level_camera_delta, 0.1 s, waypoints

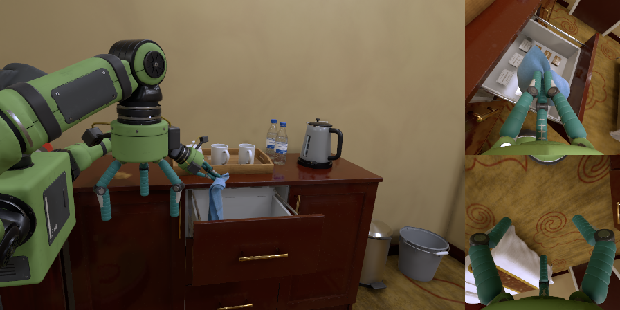R -136 220 442, 0 100 0, -22 0 98, 102. L -44 364 1027, 73 59 34, 68 -59 -45, 7. Camera 659, 1 26 96, 100 -5 0

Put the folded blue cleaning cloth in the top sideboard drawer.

R500500500 L490520500499500500498
